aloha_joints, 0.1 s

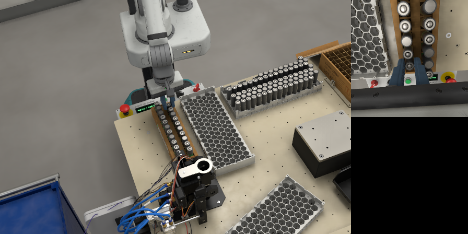R joints 4 22 120 0 39 -12, 501 -27 69, 0 0 -100, 14 -99 0, 17. Torso joints 430. Camera 1484 -107 1144, -65 6 -76, 21 97 -9
[0.063, 0.377, 2.091, 0.002, 0.678, -0.201, 0.16, 0.430]

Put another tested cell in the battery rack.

[0.062, 0.360, 2.085, 0.002, 0.700, -0.201, 0.10, 0.430]
